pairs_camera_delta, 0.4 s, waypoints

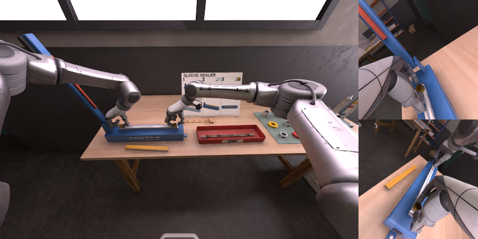R -22 29 673, 1 76 65, -99 7 -7, 13, tips 16 30 122, 18 72 123, 7 47 78, -11 44 70. L -325 37 662, 0 76 65, 99 -8 9, 13, tips 16 -30 122, 18 -72 124, 7 -47 80, -11 -44 71. Base. Head 0 40. Camera 549, 0 -76 -65

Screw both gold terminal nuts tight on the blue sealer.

R: position x=-3 y=+1 z=+0 rotation rx=-0.3 ry=-34.4 rz=-29.1 grip=+1 thumb thumb_x=+0 thumb_y=+0 thumb_z=+0 index index_x=+0 index_y=+0 index_z=+1 middle middle_x=+0 middle_y=+0 middle_z=+2 ring ring_x=+0 ring_y=+0 ring_z=+1 | L: position x=+1 y=+1 z=+2 rotation rx=-0.4 ry=-33.8 rz=-28.6 grip=-1 thumb thumb_x=+0 thumb_y=+1 thumb_z=-1 index index_x=+0 index_y=+1 index_z=+0 middle middle_x=+0 middle_y=+0 middle_z=+0 ring ring_x=+0 ring_y=+0 ring_z=+1 | base forward=+0 left=+0 turn_left=+0.0
